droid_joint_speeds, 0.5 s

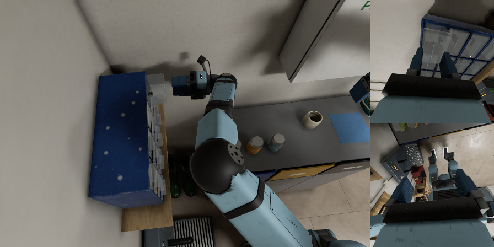R joints 115 5 -82 81 -66 103 -98, 505 83 171, 0 0 -100, 0 -100 0, 94. L joints -58 144 29 82 -135 103 33, 697 589 33, 9 100 0, 0 0 -100, 40. Torso joints 529. Camera 243 584 641, 45 -2 -89, -11 -99 -4

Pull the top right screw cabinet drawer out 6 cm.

[0.00, 0.00, 0.00, -0.01, 0.00, 0.00, 0.00, 0.00, 0.04, 0.07, 0.04, 0.20, 0.10, 0.19, 0.11, 0.58, 0.000]
